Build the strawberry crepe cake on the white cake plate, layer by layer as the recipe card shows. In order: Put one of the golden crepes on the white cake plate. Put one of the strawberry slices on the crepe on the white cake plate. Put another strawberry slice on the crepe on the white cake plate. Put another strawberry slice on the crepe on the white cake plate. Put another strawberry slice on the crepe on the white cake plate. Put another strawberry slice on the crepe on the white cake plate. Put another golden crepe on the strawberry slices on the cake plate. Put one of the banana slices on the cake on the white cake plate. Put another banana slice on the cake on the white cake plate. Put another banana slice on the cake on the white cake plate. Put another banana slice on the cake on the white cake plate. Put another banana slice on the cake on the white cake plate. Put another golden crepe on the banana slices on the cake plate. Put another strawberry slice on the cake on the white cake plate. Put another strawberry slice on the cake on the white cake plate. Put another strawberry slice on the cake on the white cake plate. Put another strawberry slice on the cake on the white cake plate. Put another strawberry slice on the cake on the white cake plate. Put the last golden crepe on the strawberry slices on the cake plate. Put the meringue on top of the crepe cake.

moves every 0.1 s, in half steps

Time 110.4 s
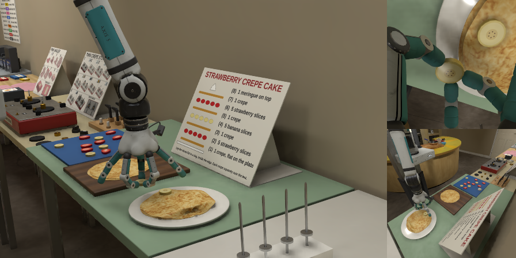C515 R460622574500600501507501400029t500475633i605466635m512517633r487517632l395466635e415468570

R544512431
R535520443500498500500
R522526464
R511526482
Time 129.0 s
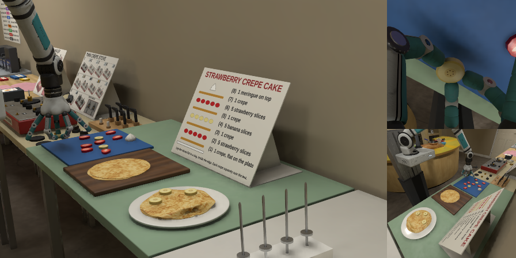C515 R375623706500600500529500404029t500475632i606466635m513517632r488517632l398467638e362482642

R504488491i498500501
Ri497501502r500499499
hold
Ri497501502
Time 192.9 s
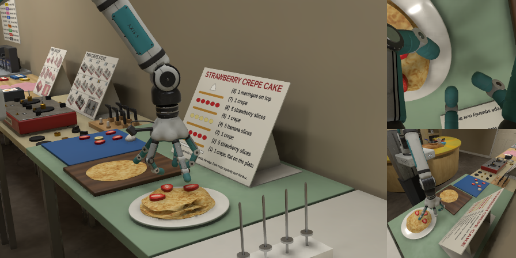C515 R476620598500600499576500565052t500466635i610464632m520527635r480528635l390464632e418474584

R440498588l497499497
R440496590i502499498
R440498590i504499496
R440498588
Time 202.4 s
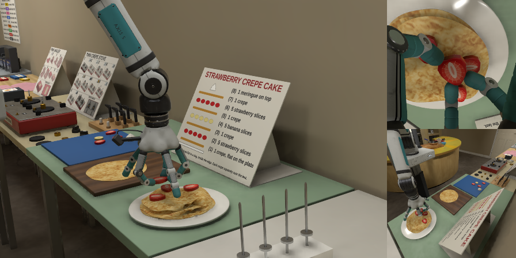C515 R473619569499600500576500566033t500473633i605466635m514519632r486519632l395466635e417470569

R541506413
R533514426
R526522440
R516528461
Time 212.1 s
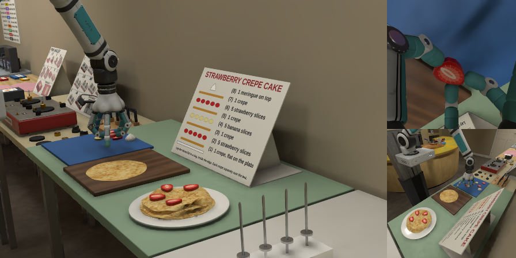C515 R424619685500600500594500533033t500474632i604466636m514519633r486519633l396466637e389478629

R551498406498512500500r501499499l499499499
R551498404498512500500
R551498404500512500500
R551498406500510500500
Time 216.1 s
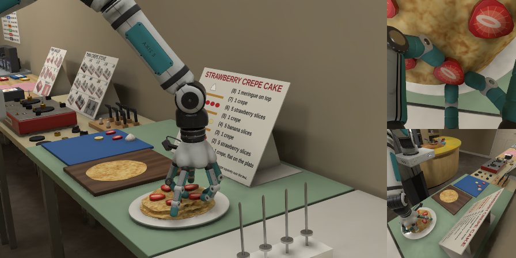C515 R494626560500600500598500483033t500474632i605466636m514519633r486519632l395465635e427486563

R498496501t500495501i507498494m504506500r496506501l493498495
R498490501t500495501i506498494m505506500r495507501l494498494
R495480505500506500500t500496500r496505500
R489470512500512500500
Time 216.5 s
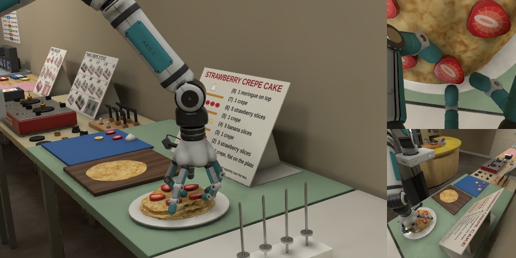C515 R494624560500600500598500481046t500469633i611464630m518525633r482525633l389464630e426485563

R468466535500522500500
R446468558500530500500m500501500l499500500
R432478573500534500500l500500501
R428488579500536500500l500500501
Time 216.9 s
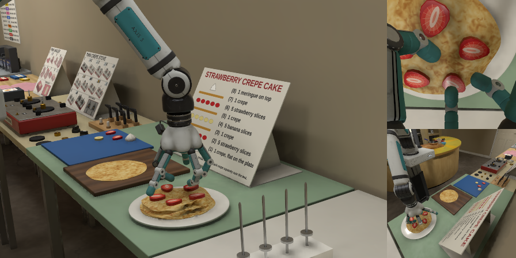C515 R484618571500600500592500461048t500468633i612464629m519526633r481526632l386463628e421476569

R428494581500534500500
R428496581500534500500
R426498580502534500500l499500499
R426500580502534500500
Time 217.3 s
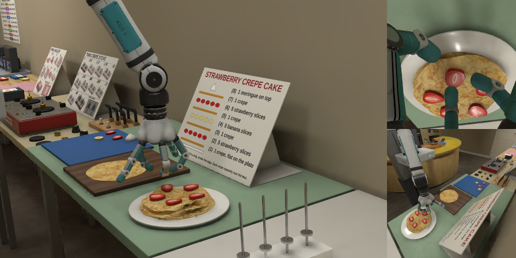C515 R469618589500600500579499439048t500468633i612464629m519526633r481526632l389464631e415469579

R426498578502534500500
R428498579501532502500
R431502577500532502500
R434510574500530500500
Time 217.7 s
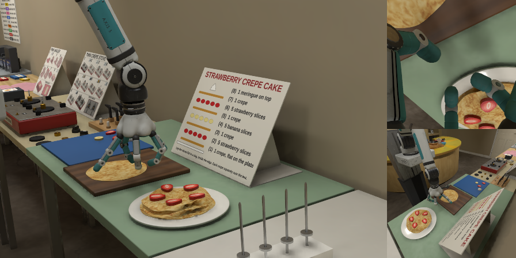C515 R453618607500600499561500421048t500468633i612464629m519526633r481526632l389464631e409466590

R443526562502524500500
R455540548502518500500
R472542530502510500500
R486534513
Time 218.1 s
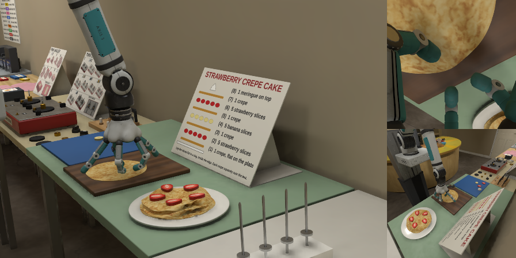C515 R443626618500600500550500413048t500468633i612464629m519526633r481526632l389464631e408469599

R495518503
hold
R499500498
hold
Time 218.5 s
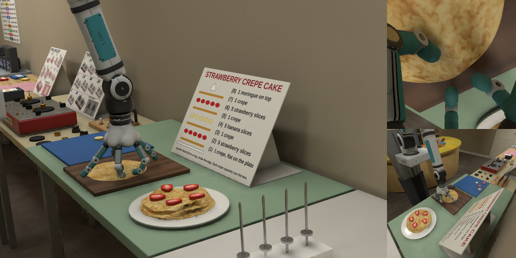C515 R443628618500600500550500413048t500468633i612464629m519526633r481526632l389464631e409471600

hold
hold
R501498496
hold
hold
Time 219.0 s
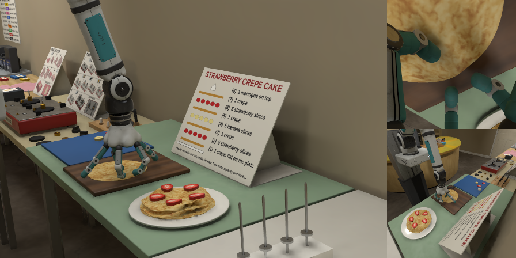C515 R443628618500600500550500413048t500468633i612464629m519526633r481526632l389464631e410471600

hold
R500506500
R500514502
R498514500
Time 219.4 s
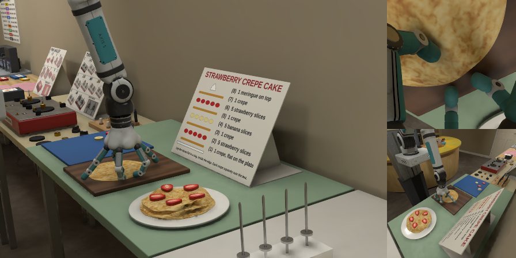C515 R443631619500600500550500413048t500468633i612464629m519526633r481526632l389464631e410473600

R499508498
R499504498
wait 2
Rt500503501m498497500r502497500
Rt500504501m497496500r503496500
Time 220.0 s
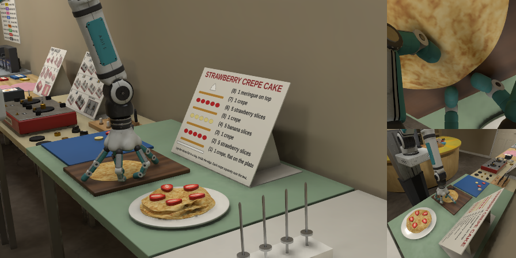C515 R443631619500600500550501413047t500468632i612464629m518526633r481526632l389464631e411474601

Rm497496500
Rm497496500r503496500
R499500498t500497501m497496500r503496500
R498502501m497496500r503496500
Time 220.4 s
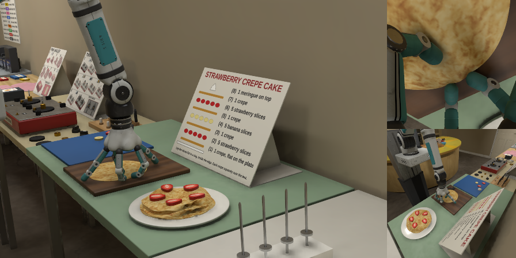C515 R443631619500600500550501413039t500471632i612464629m515521633r484522633l389464631e411473600

R497502503m497496500r503496500
R495500505m497496500r503496500
R494500507m497496500r503496500
R494502507m497496500r503496500
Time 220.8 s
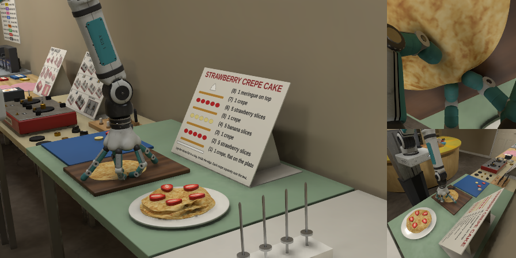C515 R442631620500600500550501413031t500470632i612464629m511516633r488517633l389464631e410474601

R495502505m497496500r503496500
R495500505m497496500r503496500
R494500507m497496500r503496500
R494502507m497496500r503496500
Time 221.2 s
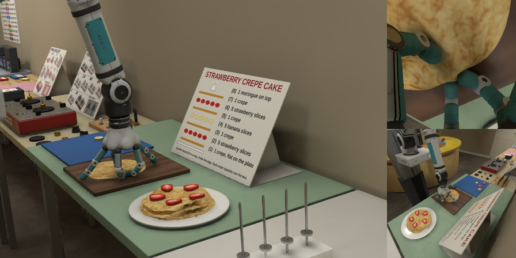C515 R442631621500600500550500413024t500470632i612464629m508512633r491512633l389464631e410474602

R494502507m497496500r503496500
R495502505t500501500m498498498r502498498l499499499
R495500505t500508496i498500502m495494494r505494494l501500501
R496498501t500513493i496501504m492490490r508491490l504501504
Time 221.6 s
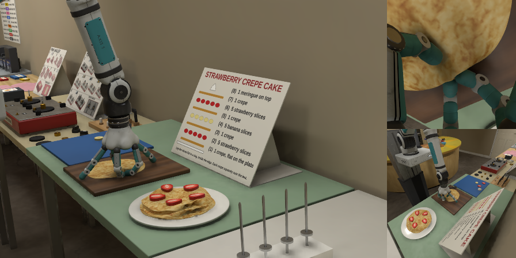C515 R441631623500600500550500413017t500472631i612464629m507508632r492508632l389464631e409474603

R496488499t500512493i494502505m491491490r509491490l507502506
R498478500t500510495i494502505m491491492r510492492l507502506
R497464503t500506499i494502505m491494495r510494495l506502505
R494448507i494502505l505502504
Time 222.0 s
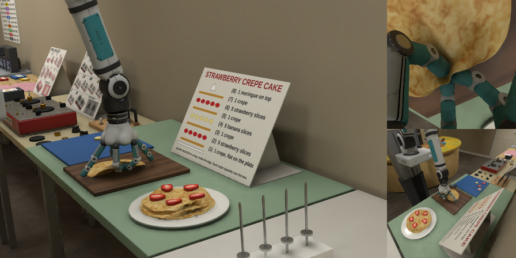C515 R440627624500600500550500413003t500484626i606465635m506500628r494500627l396466637e407470603

R494444507t500505498i494502504m489494494r510495495
R495456505t500507497i494502504m488493494r511494494l503501502
R497474503i494502504m488492493r511493493
R498490500t500508495i493502504m487492493r512492493
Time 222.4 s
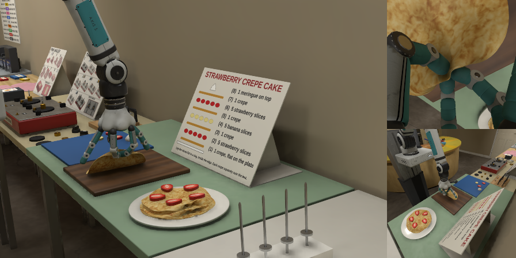C515 R439618625500600500550500413003t500483629i599468640m506499631r494499631l400468640e401464601

Rt500509494i493502504m487492491r513491492l502501501
Ri493502504
R500498498i495502503m487493490r512493491l503501502
Rt500509494m487494491r511494492l503501502
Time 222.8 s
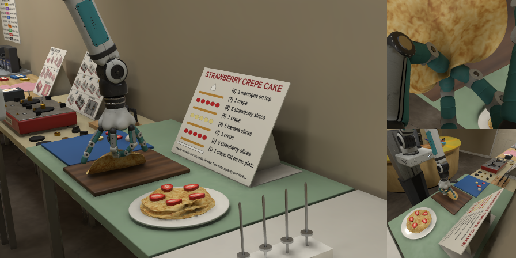C515 R439618625500600500550500413004t500482631i591470645m506498633r495498633l403468641e401464600

R500494500t500507495m488495493r510495493l503501502
R498480501t500505496m489497494r509497495
R497460505t500505497m490498495r509497496l501500500
R494432509t500504497m491498495r508498496
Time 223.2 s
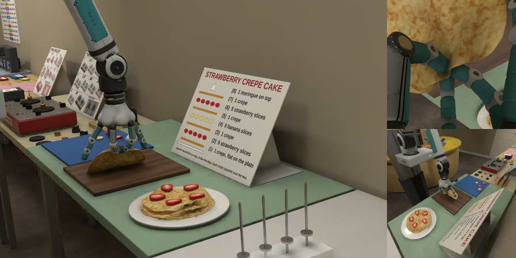C515 R439614626500600500550500413004t500482632i589471645m506498634r494498634l406469643e399461599

R496412509t500503498m491498496
R506406500m491499496r508499496l502501501
R521416483l503501501
R539440460t500503498
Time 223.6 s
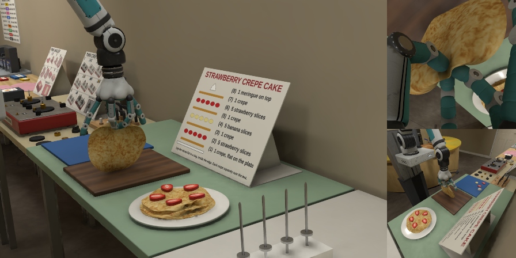C515 R441595626500600500550500413004t500482632i589471645m506498635r494499634l407470644e389451592

R550462441r507499497l503501501
R555476431i500500499m492499496
R556482428i501500499
R554488427t500502499i502499499l499500500
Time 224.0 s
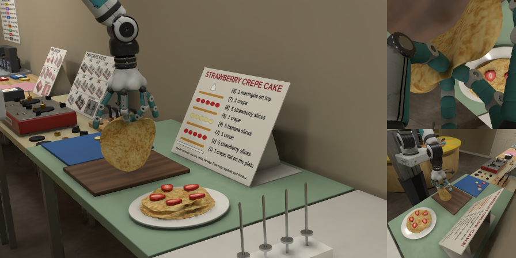C515 R452589612499600501550501413004t500482632i589471645m506499635r494499635l410471644e390450585

R552494427
R548502424i502499499l498499499
R545508421
R543512422i501500499
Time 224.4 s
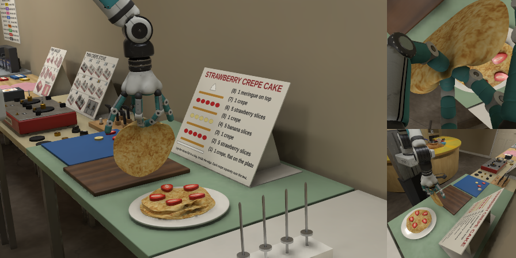C515 R462589598499600501550501413004t500482632i591470644m506499635r494499635l408470644e396452578

R543514422
R543516422i501500500
R543520422l499500500
R540528424i501500500
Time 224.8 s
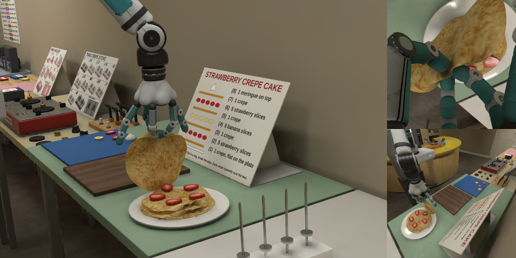C515 R473593579499600501550501413004t500482632i593470643m506499635r494499635l407470643e403457572

R539534427
R535540435
R532544440
R528546445
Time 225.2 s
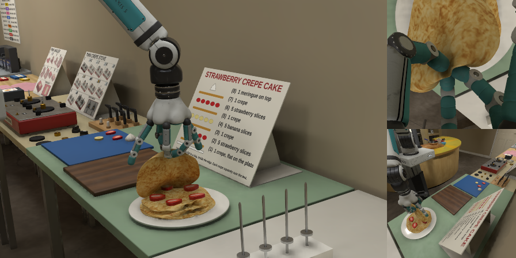C515 R481602565499600501550501413004t500482632i593470643m506499635r494499635l407470643e412465565

R525546449
R524546455
R520546462
R516546469
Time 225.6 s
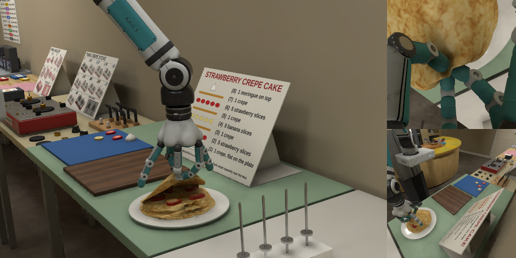C515 R487613555499600501550501413004t500482632i593470643m506499635r494499635l407470643e419474560

R512544476
R508536484
R502526492
R499512498
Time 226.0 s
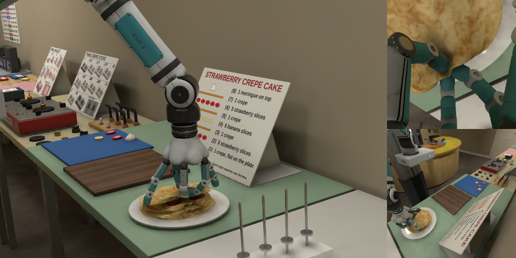C515 R489621551499600500550501413004t500482632i593470643m506499635r494499635l407470643e424481558

hold
R498496500
hold
hold
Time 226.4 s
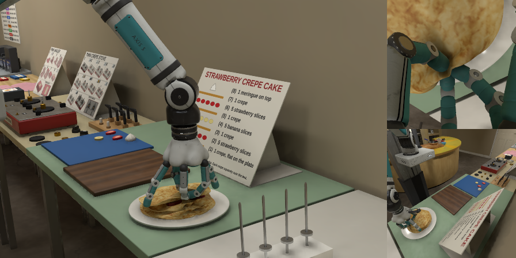C515 R489622551499600500550501413004t500482632i593470643m506499635r494499635l407470643e424481558

hold
R498498501
R495496503
hold
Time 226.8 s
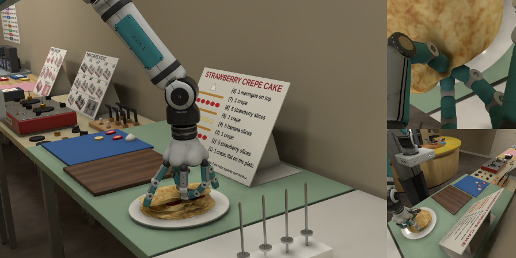C515 R489622551500600500550500413004t500482632i593470643m506499635r494499635l407470643e424481558

hold
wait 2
R499498498
R500498494t500499500i504499498m496504498r503504499l496499498
R503492488t500491502i512496492m505517501r494517501l489496493
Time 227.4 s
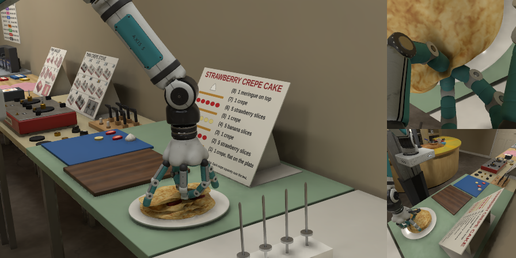C515 R489621550500600500550500413004t500482632i594470643m506500635r494500635l406470643e424481558

R509486482t500485503i517494487m510523501r489523501l484495489
R513482474t500486502i515495489m513523501r487523501l486495489
R514484469t500492501r490516501
R513490472i504499496m507509500r494509500l496499496
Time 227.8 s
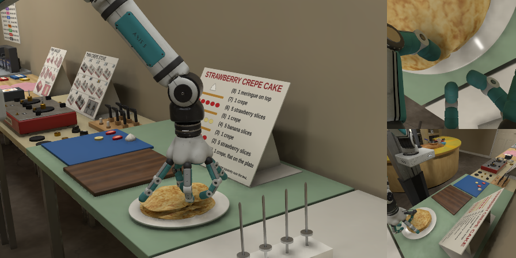C515 R492619545500600500550501413045t500467635i612464630m517524636r483524636l391464633e424481555

R512498476r497504500l496499496
R506516483i501499499
R505532489i502499498l498499498
R501528494l498499498
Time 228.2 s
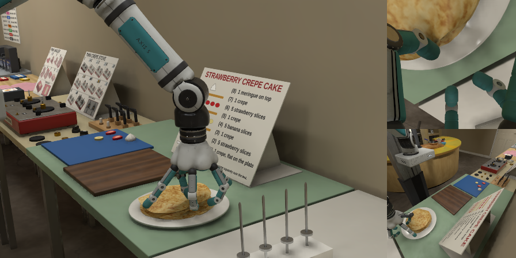C515 R494622541499600500550501413052t500466635i611464631m521528636r480528636l391465633e426485553

Ri502500498
R497482497t500499501l496499496
R497464497i501500499
R497462505t500499501
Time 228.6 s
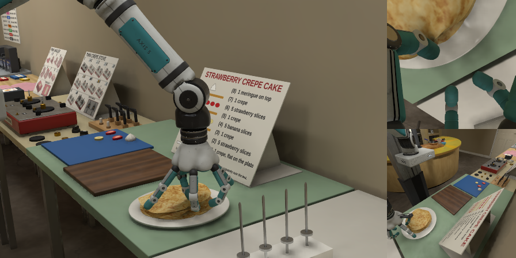C515 R495620540500600500550500413053t500466636i613464629m521528636r480528636l391465633e425484553

R493468519l498499498
R481472551
R469478581
R465488596l496499496
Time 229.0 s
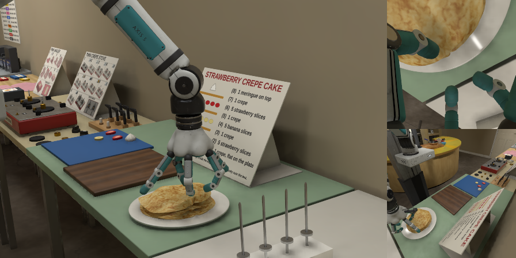C515 R491615551500600500550500413053t500465636i613464629m521528636r480528636l391464633e422477558

R464496600
R464498600
R462498600
R462496602
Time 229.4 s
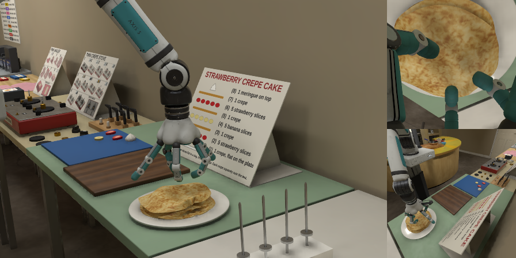C515 R484614573500600500550500413053t500465636i613464629m521528636r480528636l391465633e419473570

R461498604500502500500
R463498604
R463498604
R463498604
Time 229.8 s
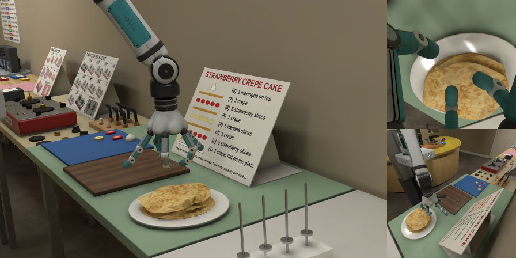C515 R476614596500600499549499413053t500465636i613464629m521528636r480528636l391465633e416471582

R463498604
R462498602
R462498600
R462496600
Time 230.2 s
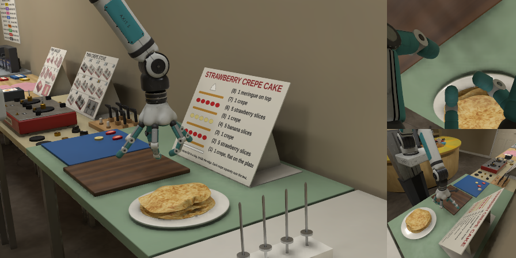C515 R468614618500600499549499413053t500465636i613464629m521528636r480528636l391465633e411470594

R462496600
R464498600
R464500600
R464500602
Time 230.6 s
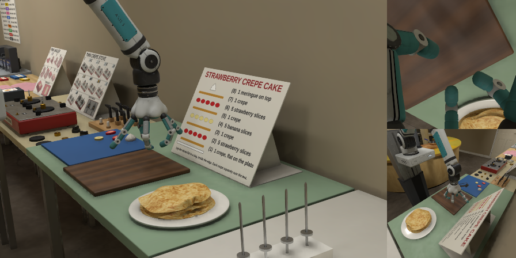C515 R461614641500600499549499413053t500465636i613464629m521528636r480528636l391465633e407472605

R466498603
R466498603
R466498603
R466498601
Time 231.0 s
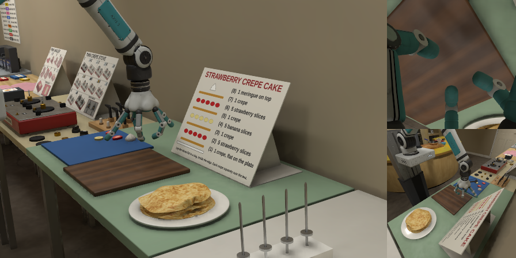C515 R453614664500600499549499413053t500465636i613464629m521528636r480528636l391465633e402477617

R467498599
R466498601
R466498601
R465498598502502500500
